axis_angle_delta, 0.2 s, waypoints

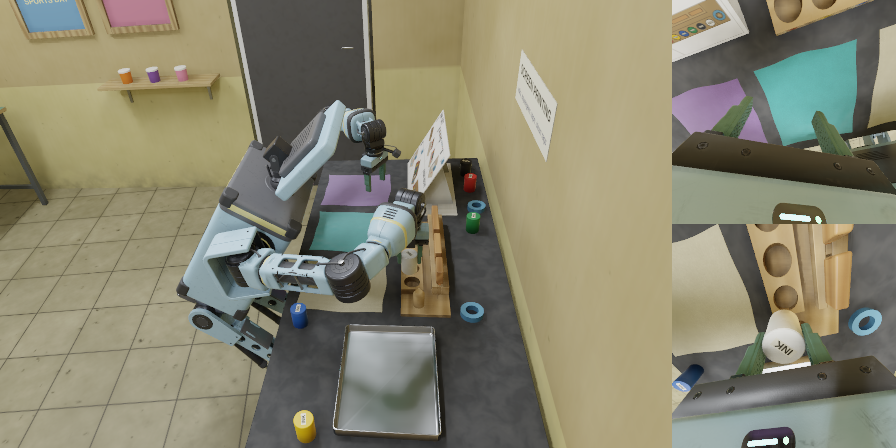R 536 -107 150, 0 0 -100, 100 0 0, 48. L 414 295 181, 0 0 -100, -50 -87 0, 84. Base. Camera 527 -1260 1112, -14 80 -58, 99 12 -9

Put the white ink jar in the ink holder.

right position: 0.1 0.0 0.0; rotation: -0.32 0.01 -0.95 0.9; gripper: 3.8
left position: 0.0 -0.1 0.0; rotation: 0.22 -0.92 -0.31 0.4
base: -0.2 2.8 0.0
